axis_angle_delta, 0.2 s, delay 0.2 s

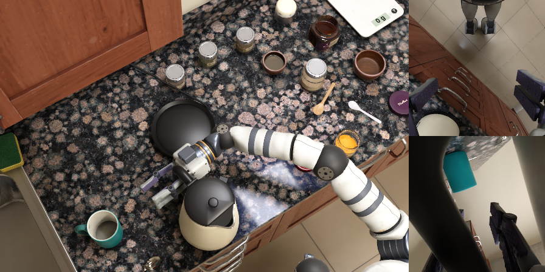R 688 -183 133, 59 80 0, -76 56 32, 46. L 296 -28 134, -7 0 -100, 0 100 0, 120. Camera 473 174 1434, 9 -38 -92, -97 -23 0

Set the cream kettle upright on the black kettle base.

right position: 0.2 -0.2 -0.2; gripper: 0.6
left position: 0.0 0.0 0.0; rotation: 0.84 -0.52 -0.15 0.1
